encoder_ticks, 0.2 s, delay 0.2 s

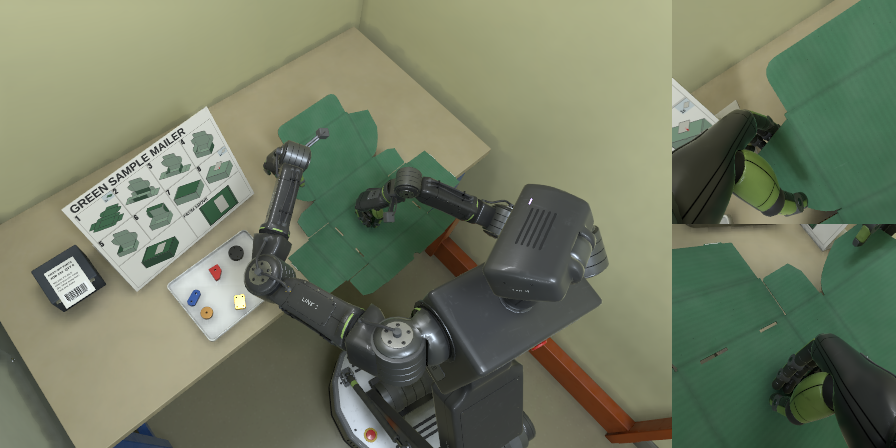R joints 32 15 -46 100 35 -85 13, 426 -9 16, -24 -7 -97, 74 64 -22, 4, tips 15 32 125, 21 50 124, 4 52 123, -12 55 121, -28 67 109. L joints 65 28 -63 75 48 -76 58, 619 148 111, -15 -20 -97, -96 -23 19, 70, tips 15 -4 124, 20 -90 126, 4 -89 125, -12 -90 122, -28 -92 108. Torso joints 439. Base. Camera -32 475 1280, 35 -28 -89, -48 -87 8
2416,2217,1522,3181,2449,1076,2196,4,15,32,125,21,50,124,4,52,123,-12,55,121,-28,67,109,2793,2362,1336,2899,2597,1180,2710,70,15,-4,124,20,-90,126,4,-89,125,-12,-90,122,-28,-92,108,439,0,0,2048

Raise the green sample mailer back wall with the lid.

2409,2220,1521,3173,2451,1078,2193,0,15,41,125,21,50,126,4,50,125,-12,52,122,-27,57,109,2792,2377,1343,2935,2598,1174,2717,69,15,-4,124,21,-87,126,4,-89,125,-12,-90,122,-28,-92,108,439,0,0,2048
